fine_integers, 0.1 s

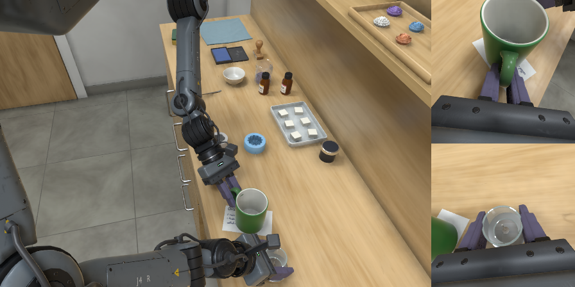R 461 -178 795, 66 38 -65, 50 -87 0, 53. L 344 -30 793, 56 -50 -66, -67 -74 0, 18. Base. Camera 372 -518 1522, -11 68 -72, 99 16 -1
46142,-17776,79534,-25800,-6861,-11906,5263,34394,-3047,79308,24523,-9410,11088,1774,0,0,0

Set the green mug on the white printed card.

46121,-17778,79439,-25833,-6875,-11891,7563,34400,-2970,79228,24556,-9433,11064,4774,1,-1,0
